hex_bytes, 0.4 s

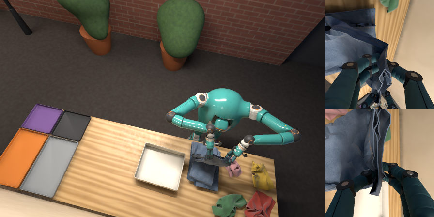R 428 1344 336, 11 76 -64, -18 -62 -77, 1, tips 0 -12 145, 12 7 147, -12 7 147. L 562 1352 306, -50 73 -47, -18 -62 -77, 0, tips 0 12 146, 12 -6 147, -12 -5 147. Base. Camera 2483, 5 87 48, 100 -5 0

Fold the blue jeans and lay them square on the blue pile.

7C77EDA03885800819FFF8008008008008008008008008008DE7EC9B98748007D4FFF800800800800800800800800800800800800
